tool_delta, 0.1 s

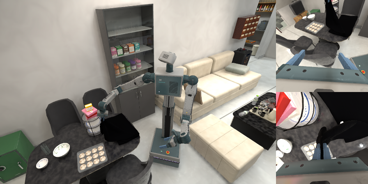R -483 1093 1142, -20 98 -3, 98 20 6, 7. L 140 1063 775, -79 56 23, 45 29 85, 110. Camera 2162, -4 55 83, 100 8 0

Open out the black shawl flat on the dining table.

R500500500501500500497 L500500500500500500500
